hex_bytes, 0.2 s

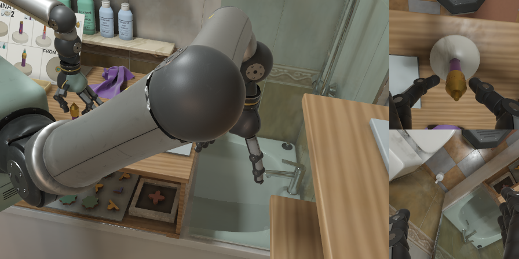R 132 537 608, 0 100 0, -74 0 67, 126, tips 0 -75 145, 23 74 147, 0 74 147, -23 74 147. L -323 738 1021, -1 100 0, -99 -1 14, 41, tips 0 31 145, 23 -101 131, 0 -28 147, -23 -98 133. Base. Camera 863, 6 61 79, 100 -10 0

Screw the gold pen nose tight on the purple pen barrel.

8008008008008008000008008008008008008008008008008008008007F58007FC80280840EABF800800800800800800800800800800800800800800800
